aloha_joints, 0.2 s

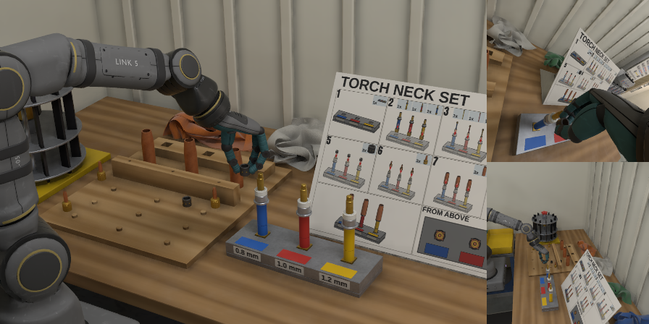R joints 25 -8 9 118 -25 40 45, 435 -143 173, 0 0 -100, 70 -71 0, 11, tips 13 26 105, 18 49 105, 3 49 105. Torso joints 470. Base. Camera -610 -789 792, 76 47 -45, 51 -86 -5
[0.429, -0.139, 0.154, 2.058, -0.444, 0.694, 0.788, 0.14, 0.013, 0.026, 0.105, 0.018, 0.049, 0.105, 0.003, 0.049, 0.105, 0.470, 0.000, 0.000, 0.000]

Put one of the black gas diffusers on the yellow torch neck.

[0.494, -0.037, 0.009, 1.910, -0.298, 0.664, 0.483, 0.00, 0.014, 0.033, 0.103, 0.018, 0.044, 0.104, 0.003, 0.047, 0.104, 0.470, 0.000, 0.000, 0.000]
